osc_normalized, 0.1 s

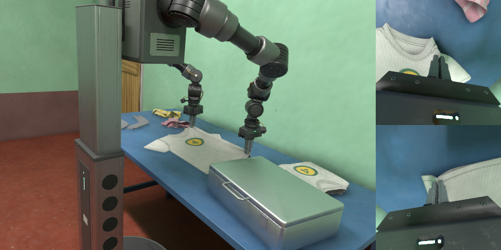R 519 -209 56, 0 0 -100, -100 4 0, 4. L 537 230 55, 1 0 -100, 100 -4 1, 4. Base. Camera -501 -994 541, 61 74 -29, 78 -61 8

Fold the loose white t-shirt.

[0.006, 0.000, 0.061, 0.000, 0.000, 0.000, 0.91, 0.002, -0.001, 0.058, 0.000, 0.000, 0.000, 0.91, 0.000, 0.000, 0.000]
